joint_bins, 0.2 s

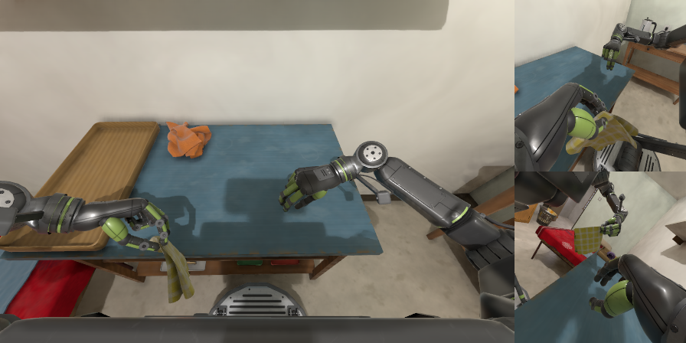R joints 38 50 -47 107 122 -69 -71, 344 -94 872, -14 47 -87, -23 84 49, 29, tips 15 25 124, 24 69 126, 6 69 125, -10 41 66, -22 40 59. L joints 52 105 -69 139 139 -42 -20, 219 200 946, -43 -53 -73, -78 63 0, 1, tips 15 -42 122, 24 -57 125, 7 -58 125, -10 -43 56, -22 -42 51. Torso joints 368. Base. Head 0 51. Camera 96 1 1330, 62 0 -78, 0 -100 0

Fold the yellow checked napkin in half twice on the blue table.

128 131 128 130 125 130 130 78 128 128 128 128 128 128 128 128 128 128 128 128 128 128 128 127 133 120 128 131 130 117 0 128 128 128 128 128 128 128 128 128 128 128 128 128 128 128 128 128 128 128 128 128
